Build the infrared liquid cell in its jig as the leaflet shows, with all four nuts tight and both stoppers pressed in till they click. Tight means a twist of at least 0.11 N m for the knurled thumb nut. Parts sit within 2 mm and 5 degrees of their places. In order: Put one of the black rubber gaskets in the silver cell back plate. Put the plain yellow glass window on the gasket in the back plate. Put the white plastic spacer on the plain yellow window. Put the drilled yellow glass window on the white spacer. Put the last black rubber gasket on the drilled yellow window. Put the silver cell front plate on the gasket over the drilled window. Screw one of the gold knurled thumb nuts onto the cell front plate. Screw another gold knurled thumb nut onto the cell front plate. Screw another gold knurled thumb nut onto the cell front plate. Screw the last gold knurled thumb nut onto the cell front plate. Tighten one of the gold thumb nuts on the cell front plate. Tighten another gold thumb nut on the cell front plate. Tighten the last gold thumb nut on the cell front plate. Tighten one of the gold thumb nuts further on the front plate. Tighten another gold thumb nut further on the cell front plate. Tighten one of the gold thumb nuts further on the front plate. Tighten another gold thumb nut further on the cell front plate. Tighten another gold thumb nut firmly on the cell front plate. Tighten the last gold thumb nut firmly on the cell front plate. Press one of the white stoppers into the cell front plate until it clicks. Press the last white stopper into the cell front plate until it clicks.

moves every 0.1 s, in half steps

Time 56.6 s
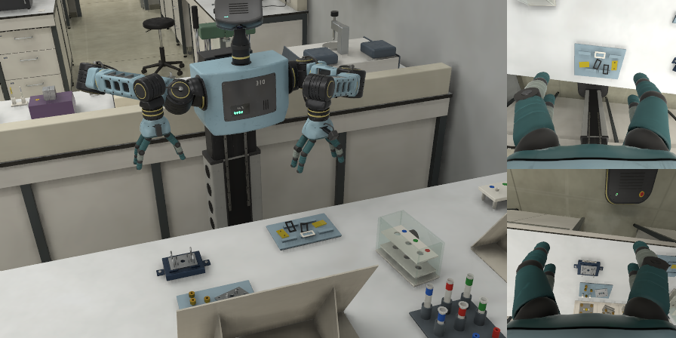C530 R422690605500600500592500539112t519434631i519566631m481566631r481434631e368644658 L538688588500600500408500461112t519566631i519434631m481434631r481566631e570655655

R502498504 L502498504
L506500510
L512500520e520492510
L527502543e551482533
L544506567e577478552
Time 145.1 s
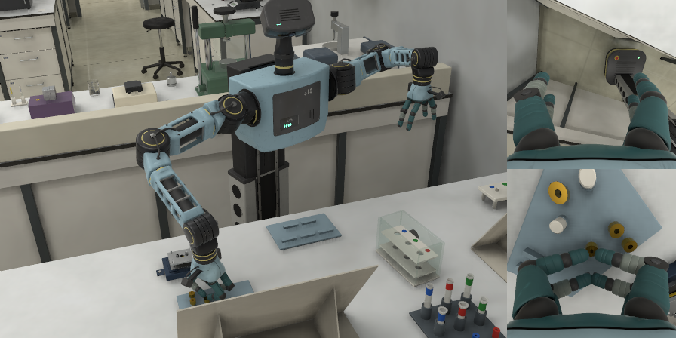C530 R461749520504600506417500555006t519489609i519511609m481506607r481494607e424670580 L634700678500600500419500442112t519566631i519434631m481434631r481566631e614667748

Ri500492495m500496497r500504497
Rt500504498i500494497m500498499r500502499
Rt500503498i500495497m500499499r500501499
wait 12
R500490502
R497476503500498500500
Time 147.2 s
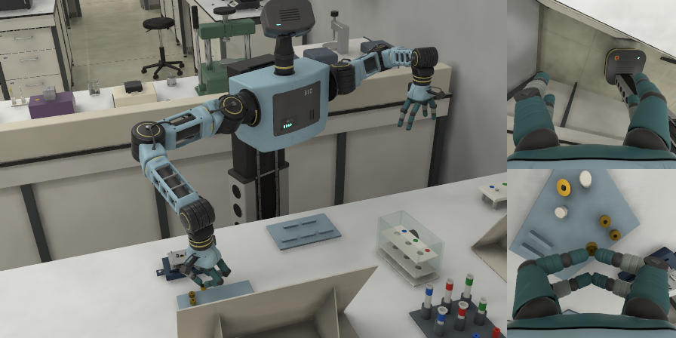C530 R458739524503600506410500543006t519489609i519511609m481506608r481494608e421666583 L634700678500600500419500442112t519566631i519434631m481434631r481566631e614667748

R433458570500402500500t500504497i500493496m500497498r500503498
R434474566500390500500t500505497i500492495m500496497r500504497
R438486557502386500500i500491494m500495497r500505497
R443492545502384500500t500506496i500490493m500495496r500505496
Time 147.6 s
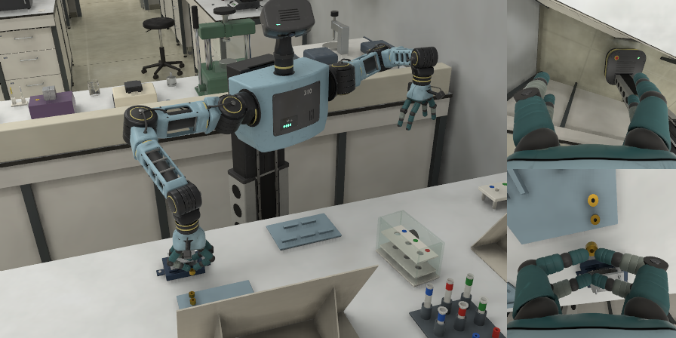C530 R448735533499600506401500485006t519490609i519511610m481506607r481494607e414659593 L634700678500600500419500442112t519566631i519434631m481434631r481566631e614667748

R447494540502384500500m500495496
R449494537502384500500r500505496e482478545
R452494533502386500500
R453494531500386500500
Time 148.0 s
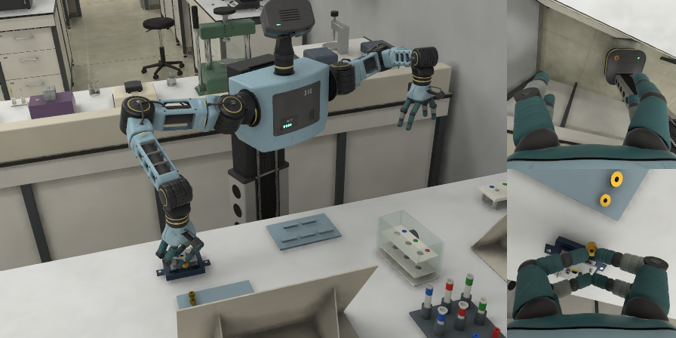C530 R440734539495600505429500430006t519490609i519511610m481506607r481494607e412654600 L634700678500600500419500442112t519566631i519434631m481434631r481566631e614667748

R453496529500386500500
R455498532500388500500
R457502532502400500500
R460504535502414500500
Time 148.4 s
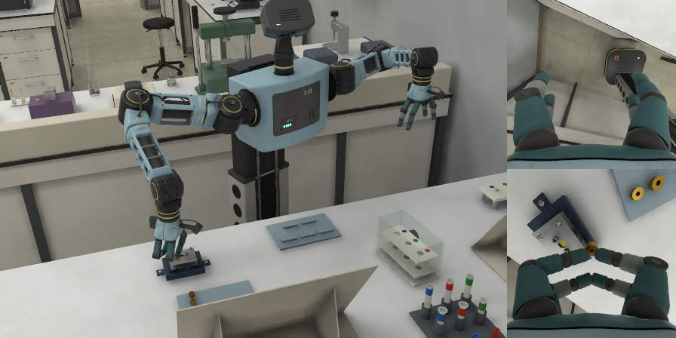C530 R433734543493600501480500402006t519490609i519511610m481506607r481494607e410650607 L634700678500600500419500442112t519566631i519434631m481434631r481566631e614667748

R467506531502438500500
R477504525500458500500
R486504515
hold
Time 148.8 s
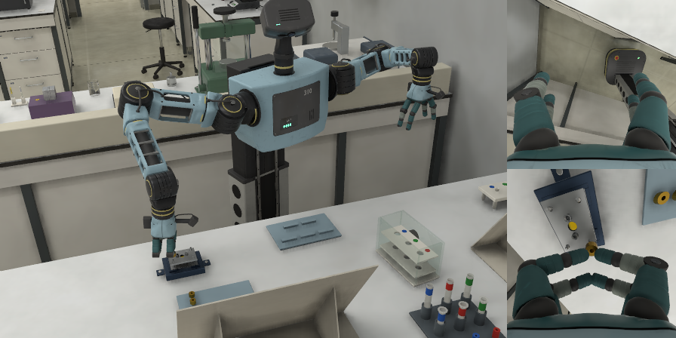C530 R429735547493600499504500400006t519490609i519511610m481506607r481494607e409648612 L634700678500600500419500442112t519566631i519434631m481434631r481566631e614667748

Rt500504497i500492494m500497498r500503498
Rt500503499i500494496m500499500r500501500
hold
Rr500501499
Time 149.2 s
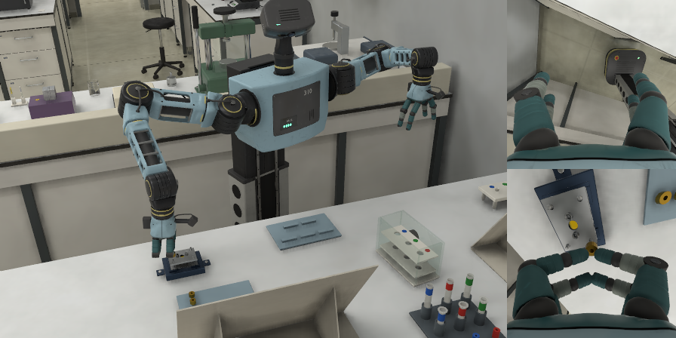C530 R429735547493600499504500400006t519489610i519511610m481506608r481494608e409648612 L634700678500600500419500442112t519566631i519434631m481434631r481566631e614667748

Rt500503498
R500502502
R500506502e498508500
R500510502
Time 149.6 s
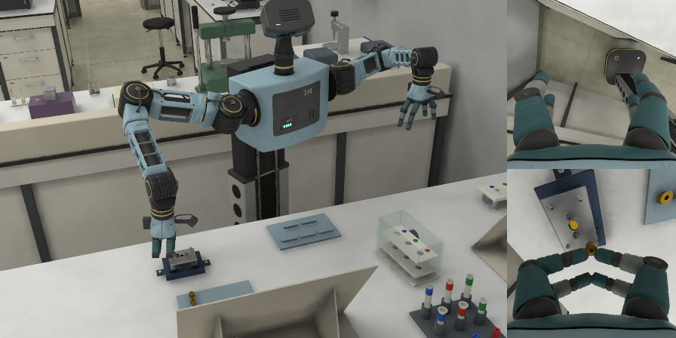C530 R429736547493600500504500400006t519489610i519511610m481506608r481493608e409648612 L634700678500600500419500442112t519566631i519434631m481434631r481566631e614667748

R498512501
R500512502
R500512502
R501512502
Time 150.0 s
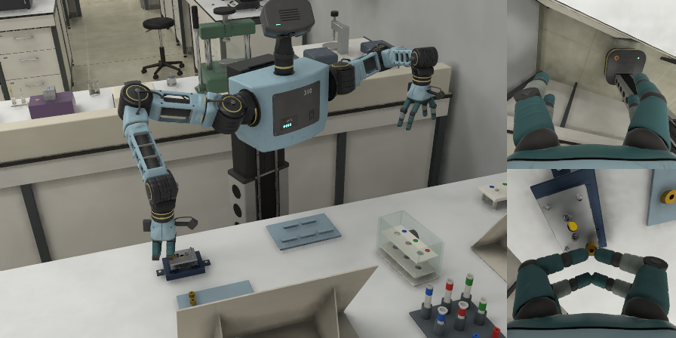C530 R429738547493600499504500400006t519489610i519511610m481506608r481493608e409649612 L634700678500600500419500442112t519566631i519434631m481434631r481566631e614667748

R500512502
hold
hold
hold
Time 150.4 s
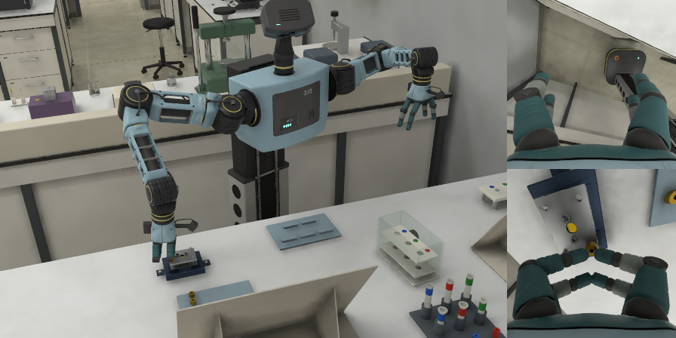C530 R429739547493600500504500400005t519489610i519511610m481507608r481493608e409649611 L634700678500600500419500442112t519566631i519434631m481434631r481566631e614667748

hold
R502498509500546500500
R504498516500594500500
R507498520500632500500e500500502
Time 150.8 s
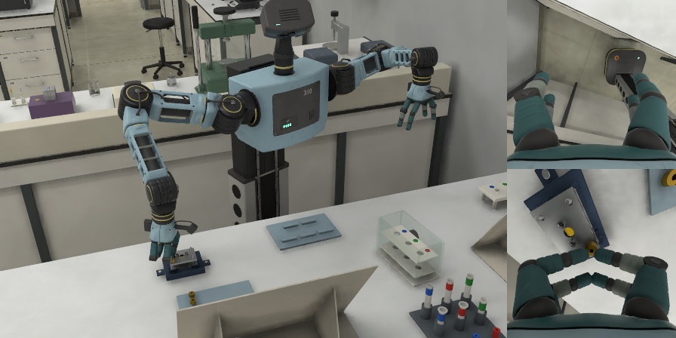C530 R429739549493600502476500403005t519489610i519511610m481506608r481493608e409649611 L634700678500600500419500442112t519566631i519434631m481434631r481566631e614667748

R511498521500648500500t500504497i500494495m500497498r500503498
R516498518500654500500i500493495
R519498515500656500500t500505497i500492494m500496497r500504497
R520498511500656500500t500505496i500491493r500505496
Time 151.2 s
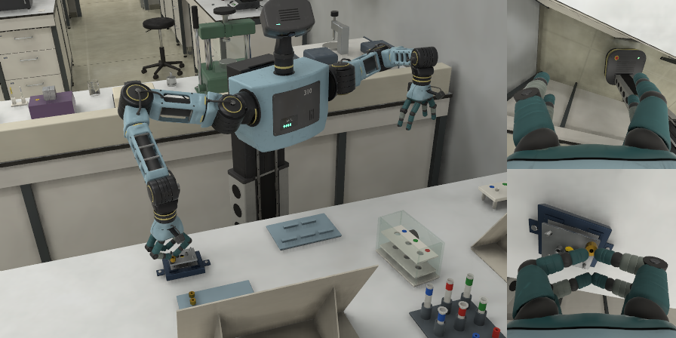C530 R431739552497600506412500452005t519489610i519511610m481506608r481494608e409648611 L634700678500600500419500442112t519566631i519434631m481434631r481566631e614667748

R521498505500656500500t500506496m500495496e500500500
R521498499500656500500i500490492r500506496
R522498495500656500500
R519498490500656500500t500506495
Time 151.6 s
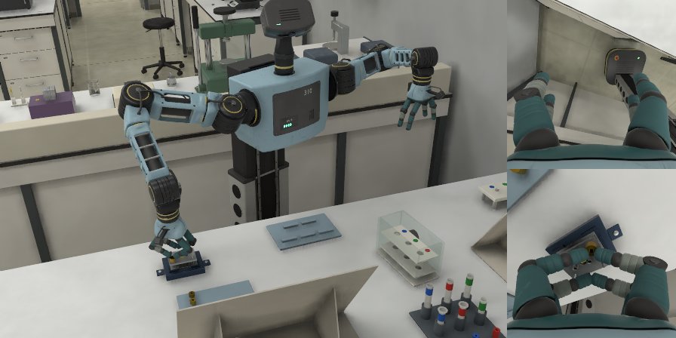C530 R435739552502600507406500535005t519489610i519511610m481506607r481494607e410648611 L634700678500600500419500442112t519566631i519434631m481434631r481566631e614667748

R516498485500656500500
R513498483500656500500e503496495
R507498479500656500500e503496495
R503498478500656500500e503496495
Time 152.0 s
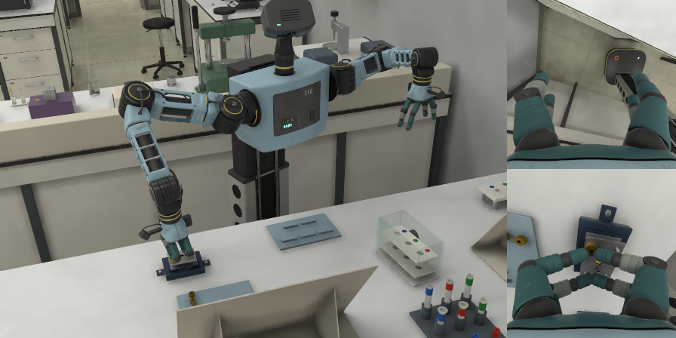C530 R438739549506600503464499593005t519489610i519511610m481506607r481494607e410647610 L634700678500600500419500442112t519566631i519434631m481434631r481566631e614667748

R498498477500656500500e503492495
R493498478500656500500e506488491
R488498481500656500500e506488493
R484498483500656502500e505488495
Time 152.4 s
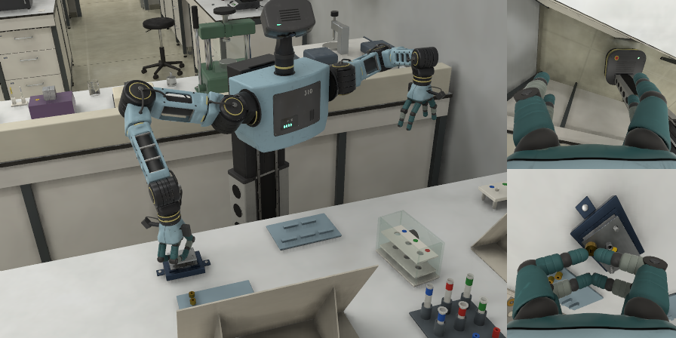C530 R438739545507600498547499588005t519489610i519511610m481506607r481494607e411646608 L634700678500600500419500442112t519566631i519434631m481434631r481566631e614667748

R479498486500656502500
R476498488500654502500
R473498493500654500500
R471498499500656500500
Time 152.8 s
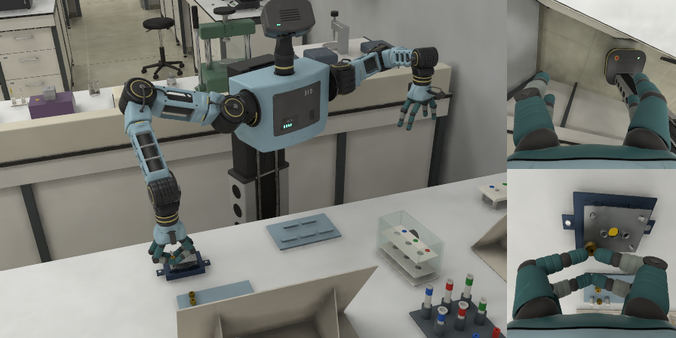C530 R435739543502600494597499523005t519489610i519511610m481506607r481494607e412643607 L634700678500600500419500442112t519566631i519434631m481434631r481566631e614667748

R472498503500656502500e507486496
R473498510500656502500
R478500513500648502500t500505497i500493495m500496498r500504498
R484500515500614502500t500502499i500498498m500499499r500501499
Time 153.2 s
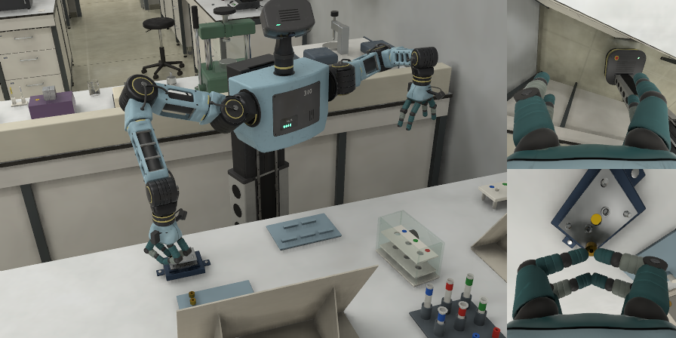C530 R431739543497600495583500444005t519489610i519511609m481506607r481494608e413641606 L634700678500600500419500442112t519566631i519434631m481434631r481566631e614667748

R491500512500572500500t500499500i500501500m500501500r500499500
R496500509500536500500t500496500i500503500m500503500r500497500
R497498505t500494500i500505500m500505500r500495500
Rt500496500
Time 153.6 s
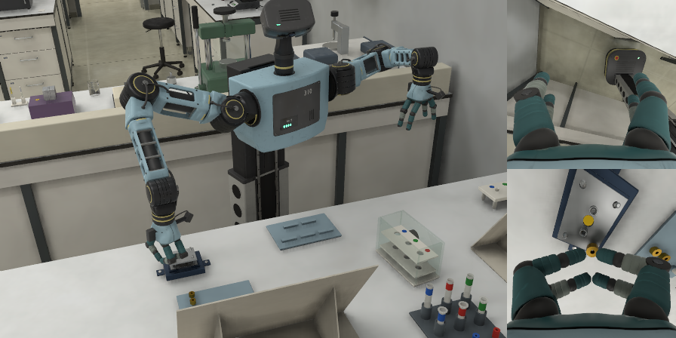C530 R430739545495600495567500426013t519485610i519514610m481509608r481491608e414639606 L634700678500600500419500442112t519566631i519434631m481434631r481566631e614667748

Ri500502500m500505501r500494501
Rm500504501
R500500500
R502500500498492501500t500501499
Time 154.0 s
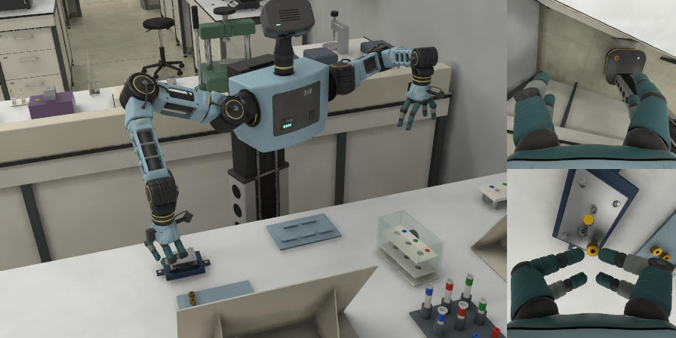C530 R430739544495600495567500426015t519484610i519515610m481514609r481486609e414639606 L634700678500600500419500442112t519566631i519434631m481434631r481566631e614667748

R508500494493452504500m500502500r500499500
R513500489487404509500
R519500488488368507500
R523500491491350504500e490512516
